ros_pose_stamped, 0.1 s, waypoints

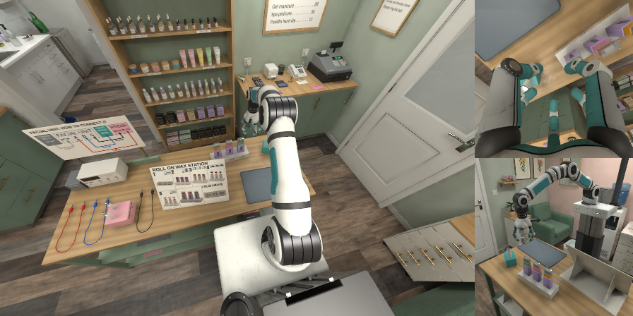R 736 -110 291, -3 0 -100, 100 7 -3, 67, tips 0 -42 146, 39 -13 147, 24 34 146, -24 33 147, -39 -13 147. Base. Head -14 53. Camera 16 168 1002, 59 -15 -80, -25 -97 0
pose: {position: {x: 0.7357, y: -0.1100, z: 0.2909}, orientation: {x: -0.681, y: -0.732, z: 0.009, w: 0.009}}
gripper: {position: 0.0668}
thumb: {thumb_x: 0.0000, thumb_y: -0.0415, thumb_z: 0.1464}
index: {index_x: 0.0393, index_y: -0.0129, index_z: 0.1471}
middle: {middle_x: 0.0245, middle_y: 0.0335, middle_z: 0.1464}
ring: {ring_x: -0.0241, ring_y: 0.0332, ring_z: 0.1467}
little: {little_x: -0.0389, little_y: -0.0127, little_z: 0.1468}
base: {forward: 0.0000, left: 0.0000, turn_left: 0.000}
head: {pan: -0.249, tilt: 0.920}

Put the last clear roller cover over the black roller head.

pose: {position: {x: 0.7276, y: -0.1182, z: 0.2946}, orientation: {x: -0.678, y: -0.734, z: 0.025, w: 0.022}}
gripper: {position: 0.0718}
thumb: {thumb_x: 0.0000, thumb_y: -0.0434, thumb_z: 0.1464}
index: {index_x: 0.0420, index_y: -0.0131, index_z: 0.1471}
middle: {middle_x: 0.0260, middle_y: 0.0354, middle_z: 0.1464}
ring: {ring_x: -0.0251, ring_y: 0.0344, ring_z: 0.1467}
little: {little_x: -0.0418, little_y: -0.0131, little_z: 0.1468}
base: {forward: 0.0004, left: -0.0001, turn_left: 0.000}
